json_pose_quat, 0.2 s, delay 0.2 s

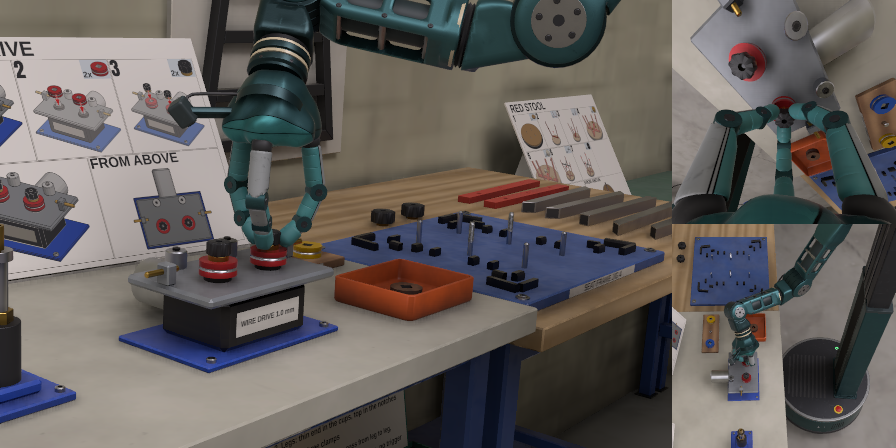R 396 316 105, 0 0 -100, 55 -84 0, 16, tips 0 -15 151, 14 8 152, -15 9 153. Camera -408 1066 356, 67 -71 -21, -72 -70 6
{"arm": {"position": [0.396, 0.316, 0.105], "rotation": [0.002, 0.958, 0.286, 0.000], "gripper": 0.016, "thumb": [0.000, -0.015, 0.151], "index": [0.014, 0.008, 0.152], "middle": [-0.015, 0.009, 0.153]}}

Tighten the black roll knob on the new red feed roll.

{"arm": {"position": [0.395, 0.315, 0.105], "rotation": [0.001, 0.984, -0.176, 0.001], "gripper": 0.041, "thumb": [0.000, 0.019, 0.125], "index": [-0.029, -0.016, 0.110], "middle": [0.030, -0.017, 0.108]}}
